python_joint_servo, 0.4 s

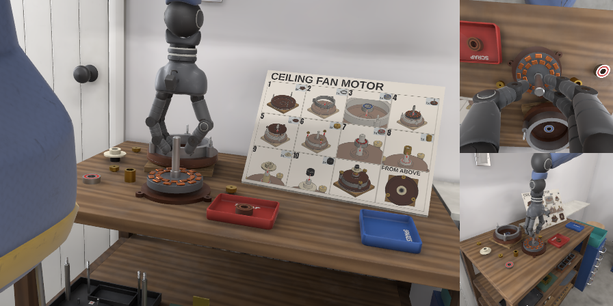R joints 110 26 -117 115 -66 9 84, 670 -71 111, 0 0 -100, -4 100 0, 26, tips 0 -25 177, 15 24 178, -15 24 178. Torso joints 683. Base. Camera -189 -428 350, 93 26 -26, 29 -96 7
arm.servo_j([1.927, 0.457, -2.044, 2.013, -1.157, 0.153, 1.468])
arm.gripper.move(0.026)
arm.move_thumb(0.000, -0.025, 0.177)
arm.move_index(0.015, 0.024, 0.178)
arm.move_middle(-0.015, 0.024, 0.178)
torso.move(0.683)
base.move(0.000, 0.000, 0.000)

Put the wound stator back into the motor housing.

arm.servo_j([1.928, 0.458, -2.044, 2.014, -1.158, 0.153, 1.468])
arm.gripper.move(0.009)
arm.move_thumb(0.000, -0.016, 0.177)
arm.move_index(0.015, 0.013, 0.179)
arm.move_middle(-0.015, 0.013, 0.178)
